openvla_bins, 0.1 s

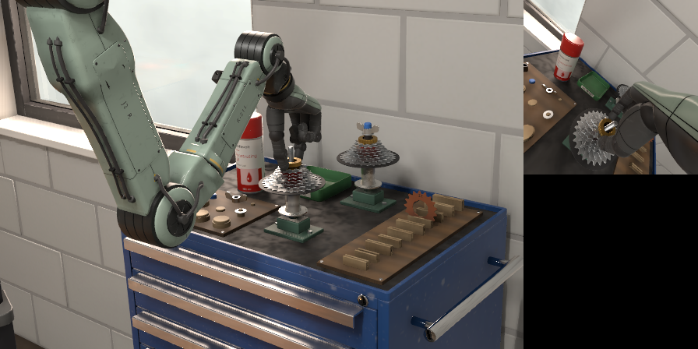R 57 -34 1632, 5 94 33, 54 -31 78, 22, tips 19 28 149, 20 85 150, 8 53 84, -14 49 75. Base. Camera 656, -5 -94 -33

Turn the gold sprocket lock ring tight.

128 128 128 128 128 128 56 123 130 128 134 127 128 128 128 128 128 128 128 128 128 128
